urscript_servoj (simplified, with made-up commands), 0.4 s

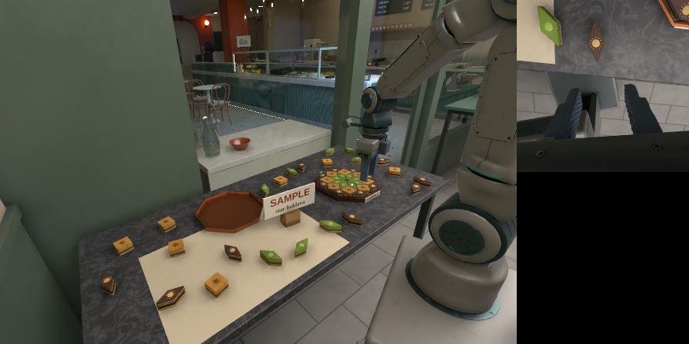R joints 16 -3 -22 133 -2 49 -31, 302 -196 1053, 0 0 -100, -11 -99 0, 44. Torso joints 544. Base. Camera 134 538 1415, 57 -70 -44, -79 -61 -6
servoj([0.2806, -0.0453, -0.3856, 2.3238, -0.0291, 0.8596, -0.5362])
rq_move(154)
set_torso([0.544])
set_base([0.000, 0.000, 0.0000])

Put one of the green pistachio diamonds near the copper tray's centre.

servoj([0.1829, 0.1353, -0.2880, 2.3903, 0.0647, 0.6199, -0.3532])
